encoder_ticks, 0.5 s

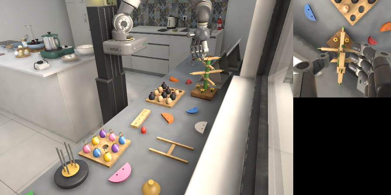R joints -45 29 -33 111 -140 -52 59, 542 167 1105, 2 5 -100, -67 75 3, 41, tips 0 -33 176, 30 31 178, 0 31 178, -30 31 178. Torso joints 921. Base. Camera 840 -1044 1451, -45 76 -48, 87 49 -3
1541,2379,1677,3313,450,1453,2721,41,0,-33,176,30,31,178,0,31,178,-30,31,178,921,0,0,2048

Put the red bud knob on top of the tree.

1592,2322,1677,3380,398,1463,2513,41,0,-33,176,30,31,178,0,31,178,-30,31,178,921,0,0,2048
